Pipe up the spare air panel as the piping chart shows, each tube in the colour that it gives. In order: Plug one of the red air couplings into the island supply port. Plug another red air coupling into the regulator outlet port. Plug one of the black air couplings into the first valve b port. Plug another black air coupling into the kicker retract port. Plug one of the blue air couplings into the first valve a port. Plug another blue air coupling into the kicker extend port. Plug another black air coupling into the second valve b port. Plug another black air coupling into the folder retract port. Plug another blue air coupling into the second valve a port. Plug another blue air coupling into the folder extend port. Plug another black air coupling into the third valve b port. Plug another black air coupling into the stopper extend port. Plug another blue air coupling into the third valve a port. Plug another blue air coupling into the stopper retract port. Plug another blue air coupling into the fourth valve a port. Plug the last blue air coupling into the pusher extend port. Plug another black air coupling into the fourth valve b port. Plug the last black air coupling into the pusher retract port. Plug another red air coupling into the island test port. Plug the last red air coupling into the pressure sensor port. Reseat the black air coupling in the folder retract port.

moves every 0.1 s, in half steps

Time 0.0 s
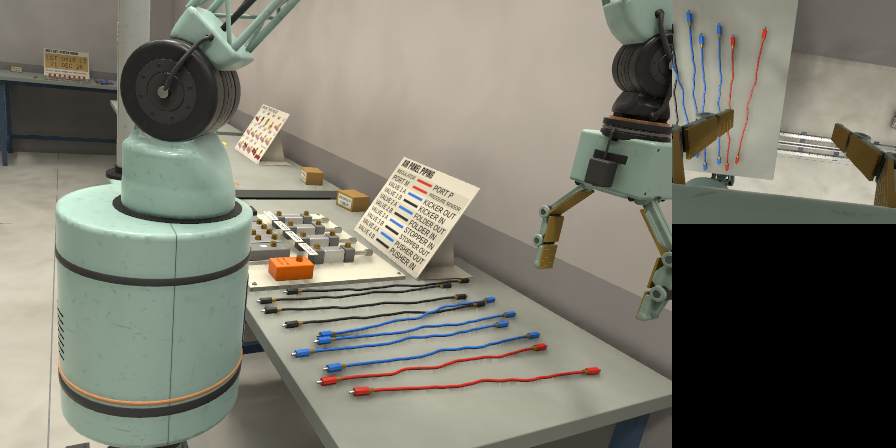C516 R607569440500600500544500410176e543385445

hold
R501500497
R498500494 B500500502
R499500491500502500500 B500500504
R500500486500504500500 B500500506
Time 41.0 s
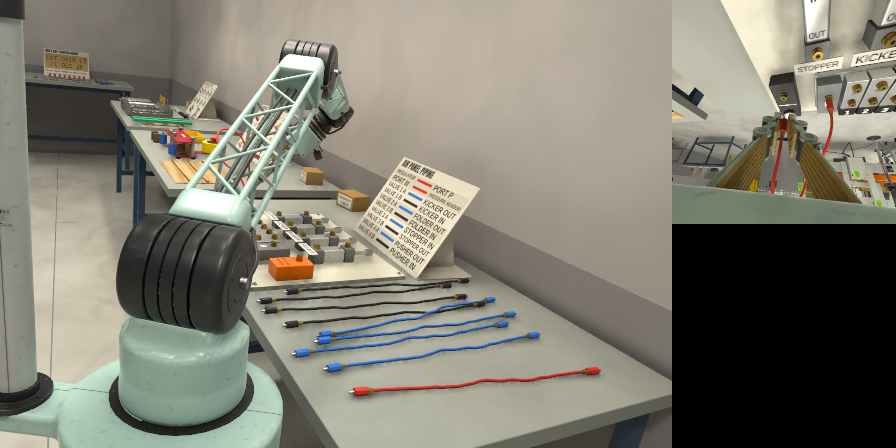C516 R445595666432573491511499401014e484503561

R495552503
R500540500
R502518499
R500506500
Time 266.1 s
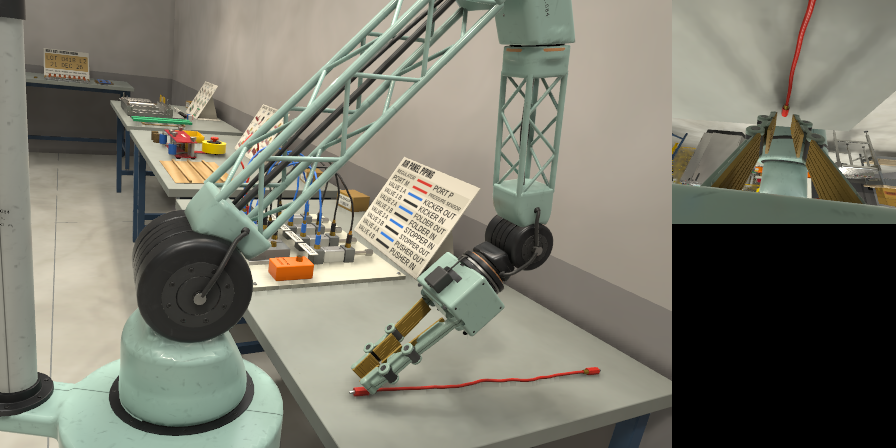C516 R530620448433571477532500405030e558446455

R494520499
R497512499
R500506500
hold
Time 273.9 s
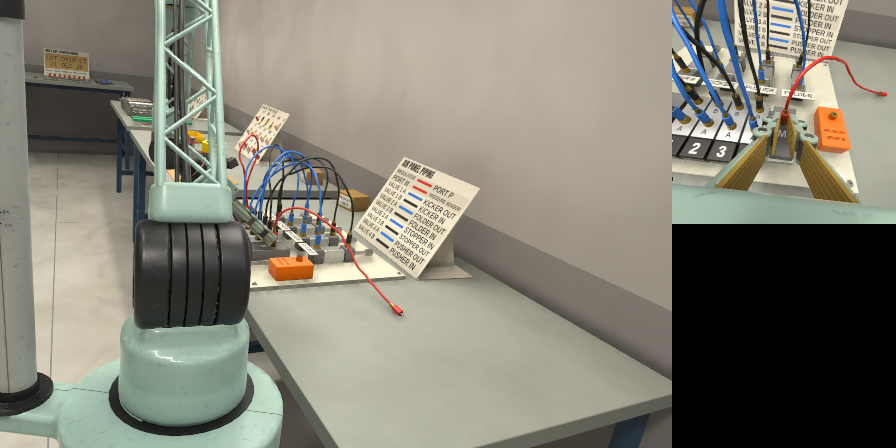C516 R467610582567566533544500410014e425445512

hold
hold
hold
hold
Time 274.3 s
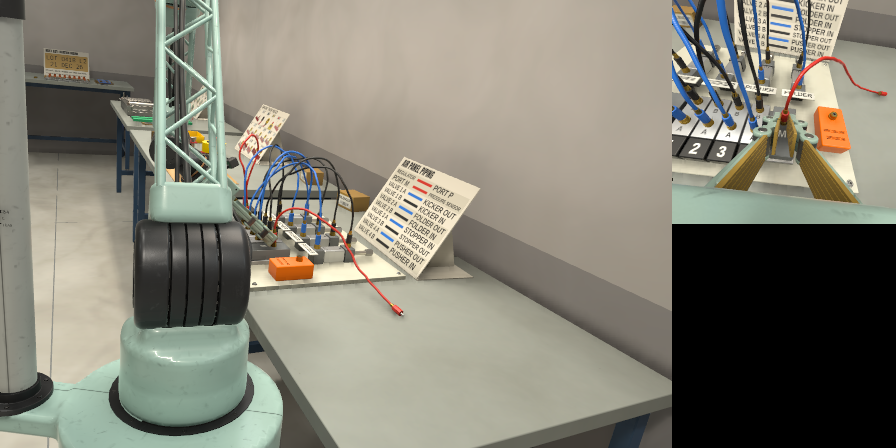C516 R467610582567567533544500410014e425444512

R500502500
R500498500
hold
R500498500
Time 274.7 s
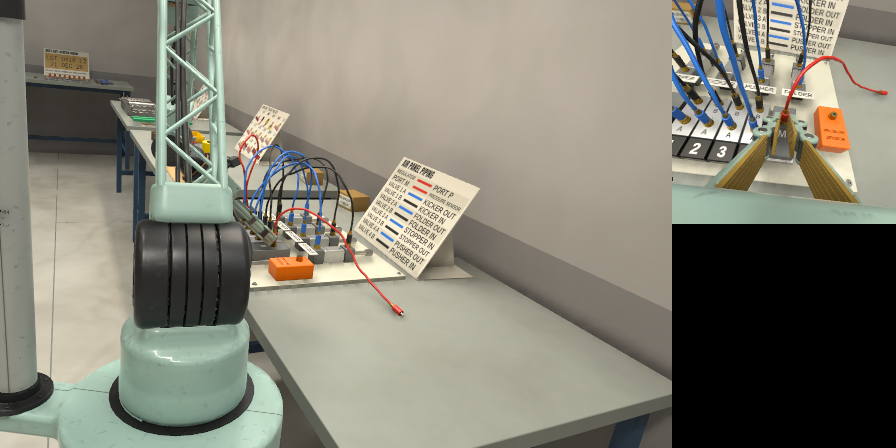C516 R467610582566568532544500410014e426443511

hold
hold
hold
hold
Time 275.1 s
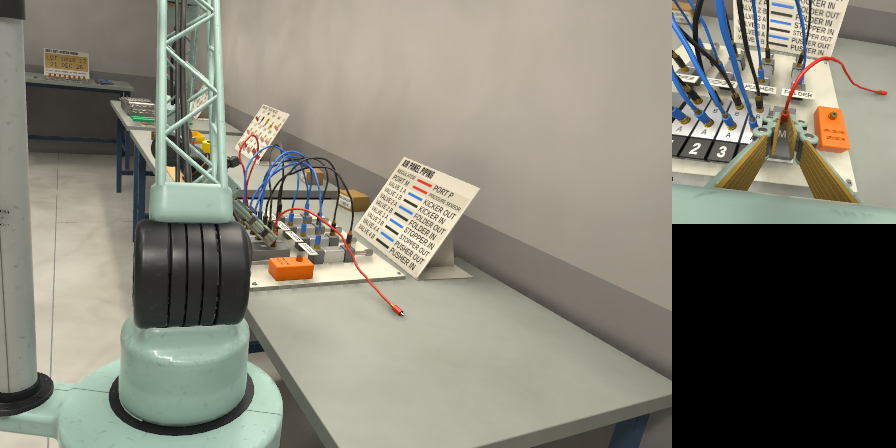C516 R467610582566568532544500410014e426444511

R500498500500500500511
hold
hold
hold
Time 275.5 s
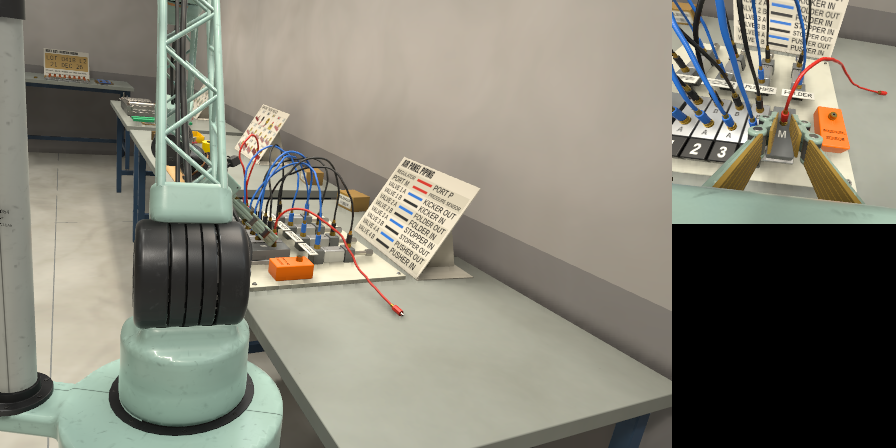C516 R467610582566568532544500410025e427443511

R492492496
R482478490
R472462483
R468448473
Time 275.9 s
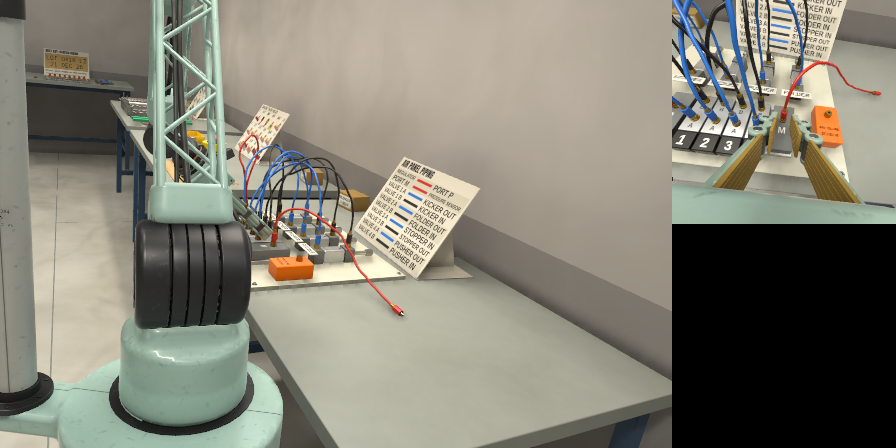C516 R462604579566568533544500410025e425440506

R493444459500510500500
R544454447500524500500
R585472447498536501505
R602484447498544501500
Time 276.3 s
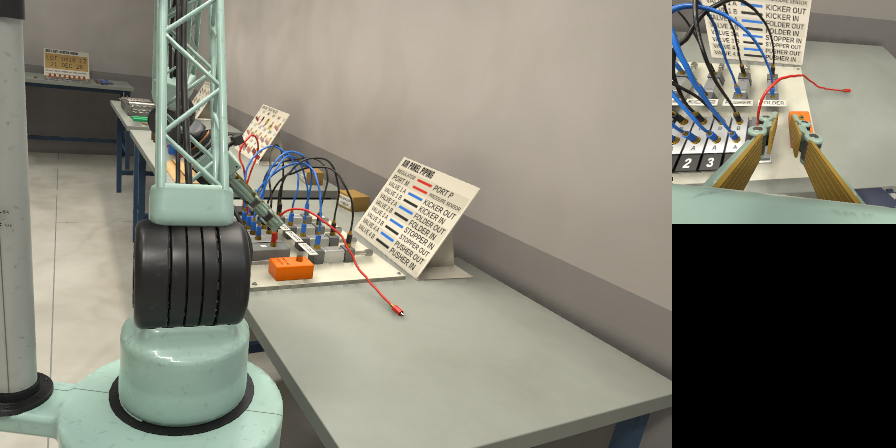C516 R473594568570569520527501404025e431433498

R608494453498548501500
R611494454499550503500
R613496454501554504500
R613496454501556504500
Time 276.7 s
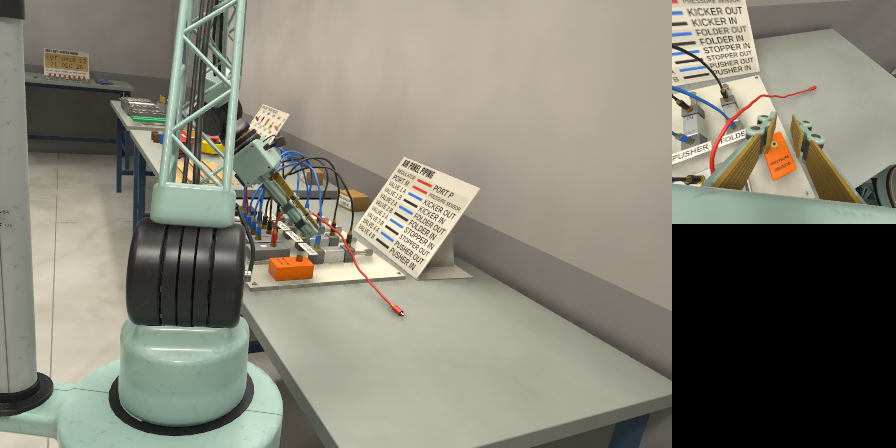C516 R497593558569572494489502401030e445432500

R612498455501554504500
R609496455502552503500
R608498457502550503500
R608500457501548502500
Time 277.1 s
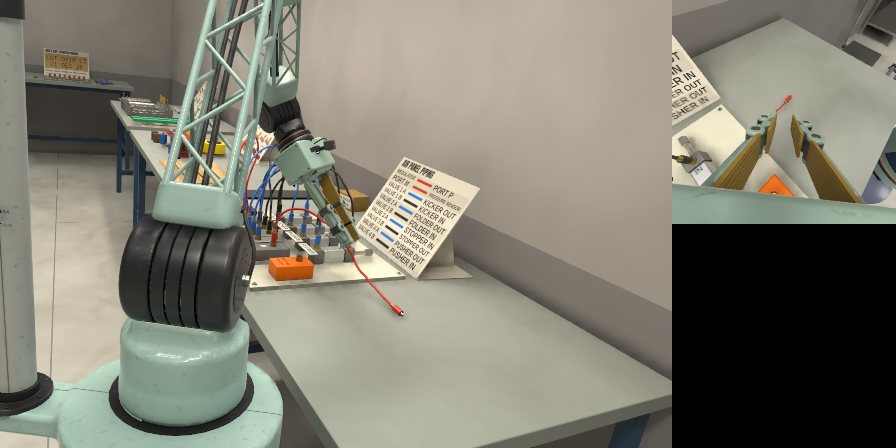C516 R521593549558576470452502412030e464433503

R609506455501546502500
R607518451501542502500
R598532452504538502500
R577552461504532502500
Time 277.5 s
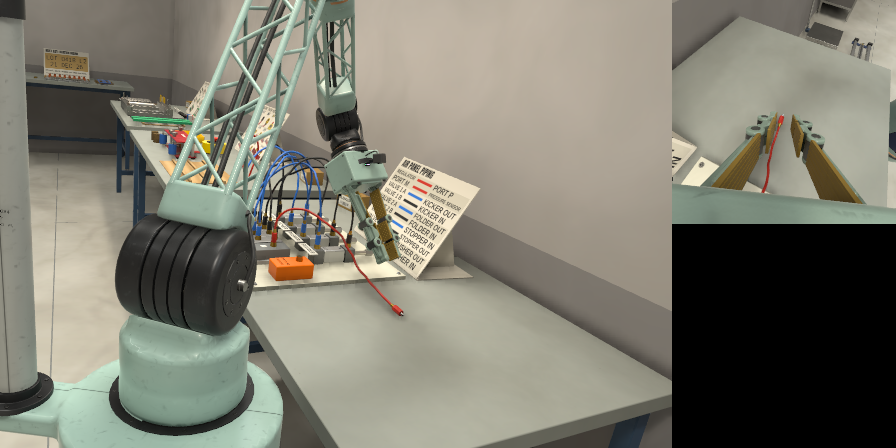C516 R543598538542579455426501432030e485437506

R551564469501524502500
R530568480501516502500
R515560486501510502500
R508552490
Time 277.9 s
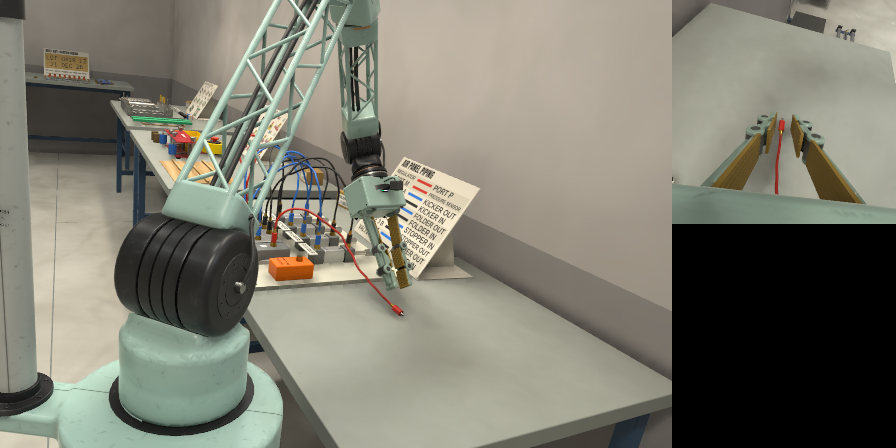C516 R549612534534580450418499442030e497446513

R504536492
R501516494
hold
hold
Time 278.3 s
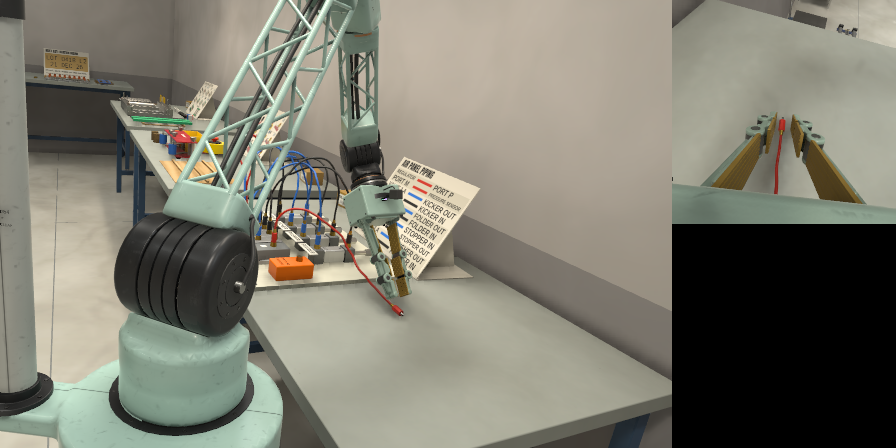C516 R549615533535580451419499442030e498448516

R501512502506498501500
R498526501508498504500
R501530497505498504500
R502526496
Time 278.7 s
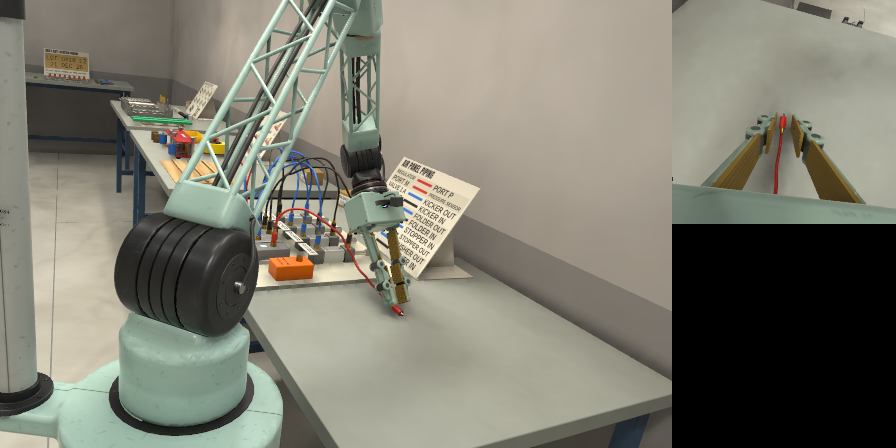C516 R550620533534582454420500441030e499449516

R503518498
R502512496
R501506497
hold
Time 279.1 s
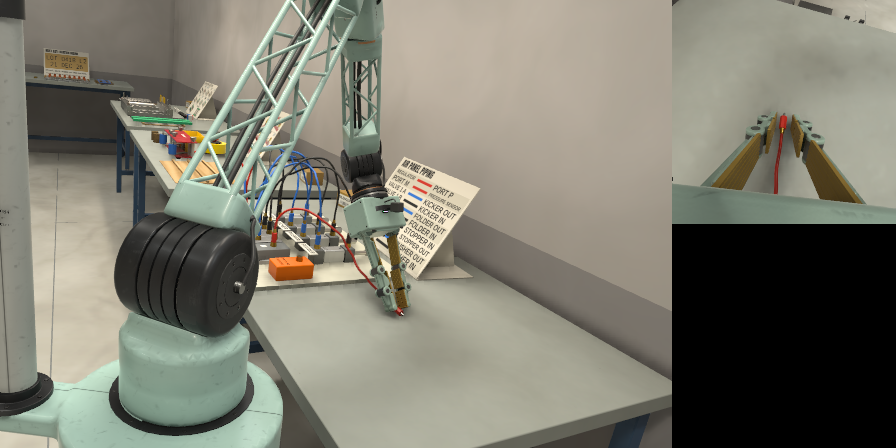C516 R550623533534582454420500441030e500450517

hold
R498500501500500500470
hold
hold
hold
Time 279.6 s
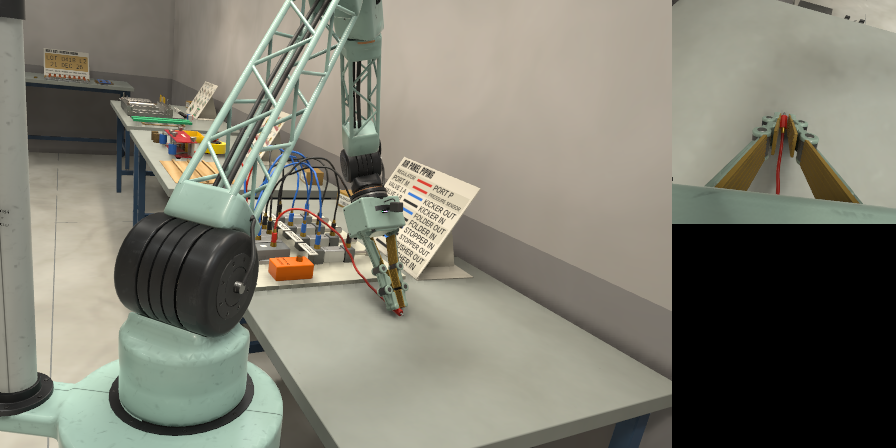C516 R550623533534582454420500441014e500450517

hold
hold
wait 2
R497480502
R492456505501500502500
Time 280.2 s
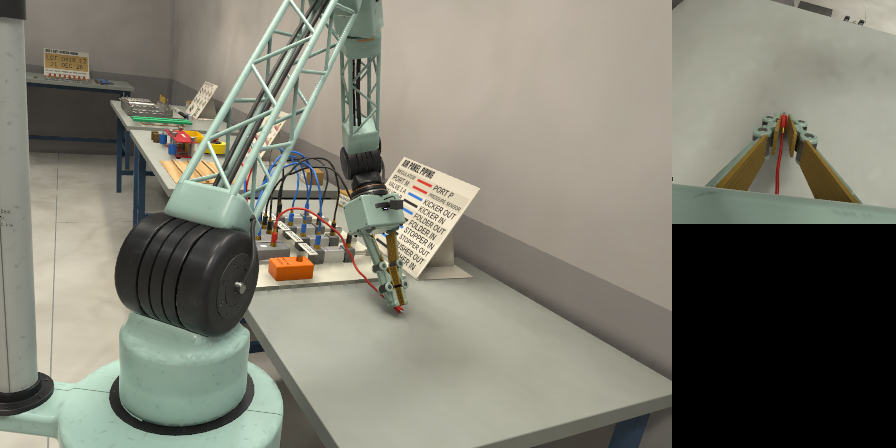C516 R549620533534582454420500440014e500449516

R488430508505498508500
R488416510510498515500
R482408509516498525500
R477410513522496533500
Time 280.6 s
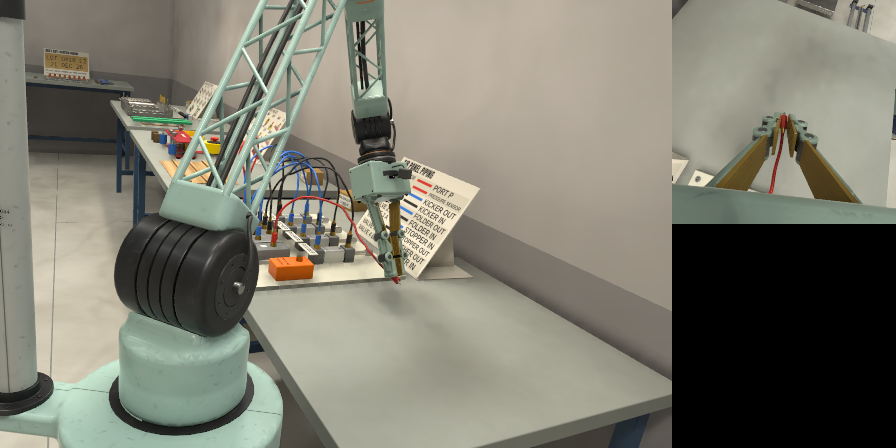C516 R546604535526589462422497438014e496436500

R468420516526494540500
R453432526532492546500
R442450531536490548500
R435468533538492547500
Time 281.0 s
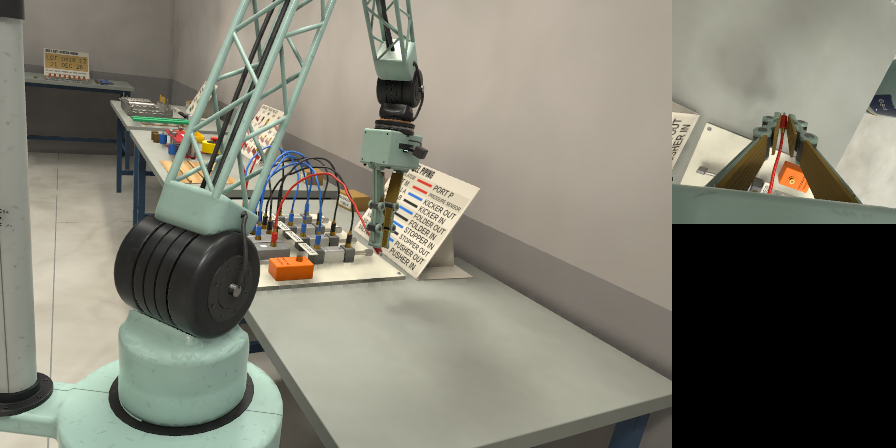C516 R534588541497599488430489430014e495424478

R435484536538492547500
R434492534539492544500
R434500534540492543500
R434504534539492541500
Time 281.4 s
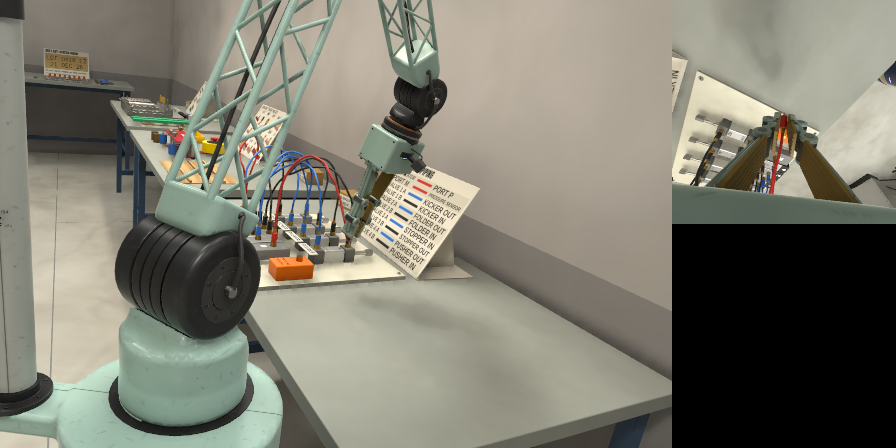C516 R519587548468594512438489422014e499422471

R432510535538494540500
R424514538540494539500
R423520539539496534500
R425526539536496529500
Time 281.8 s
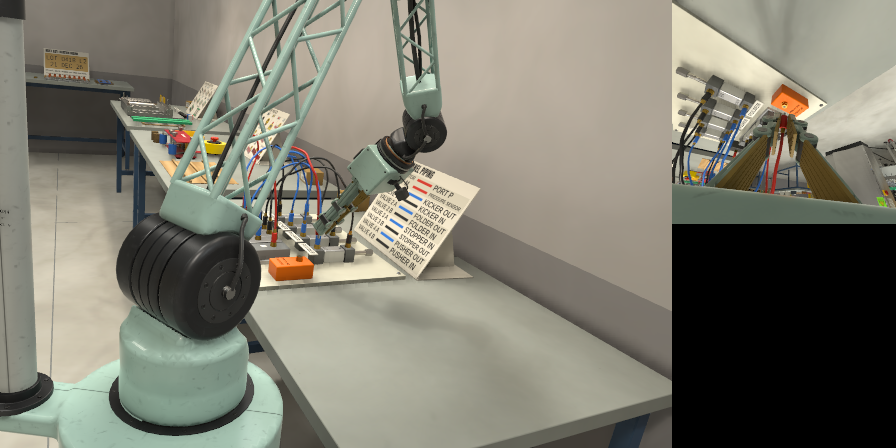C516 R503590556446577533444496417014e507426475

R442536531527498523500
R463548520515500516500
R481548508508500509500
R494542502
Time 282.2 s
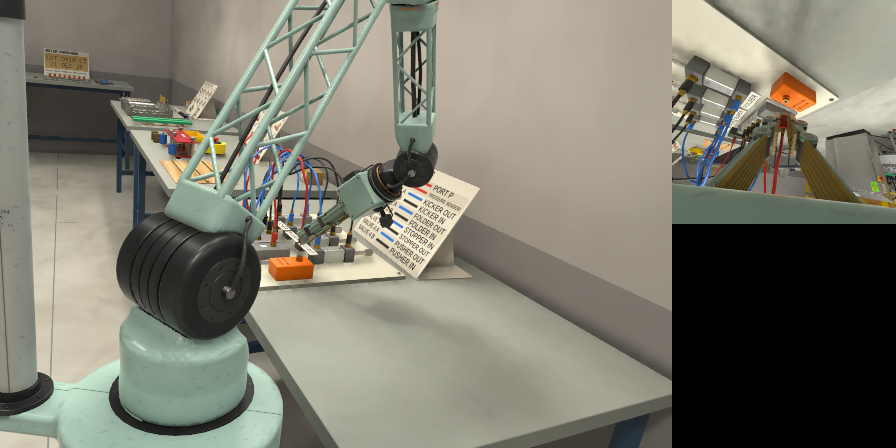C516 R495600560439568540445500416014e516434486

R499528498
hold
hold
hold
